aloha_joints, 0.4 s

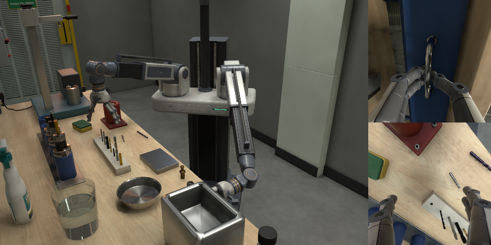R joints 22 105 138 0 -105 -112, 551 -371 998, 0 0 -100, 0 100 0, 126, tips 0 -75 146, 12 74 147, -12 74 147. L joints 13 67 254 95 -59 67, 820 139 801, 69 -72 -13, 8 -10 99, 0, tips 0 6 145, 12 -7 147, -12 -7 147. Torso joints 591. Camera 1743 344 1563, -88 -24 -41, -25 97 -3
[0.235, 1.163, 0.254, 1.665, -1.037, 1.162, 0.00, 0.000, 0.006, 0.145, 0.012, -0.007, 0.147, -0.012, -0.007, 0.147, 0.381, 1.829, 0.138, -0.001, -1.830, -1.952, 1.00, 0.000, -0.075, 0.146, 0.012, 0.074, 0.147, -0.012, 0.074, 0.147, 0.591]

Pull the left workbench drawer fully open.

[0.295, 1.154, 0.236, 1.634, -1.099, 1.161, 0.00, 0.000, -0.025, 0.124, 0.012, 0.018, 0.132, -0.012, 0.018, 0.132, 0.382, 1.830, 0.137, 0.000, -1.830, -1.953, 1.00, 0.000, -0.075, 0.146, 0.012, 0.074, 0.147, -0.012, 0.074, 0.147, 0.591]
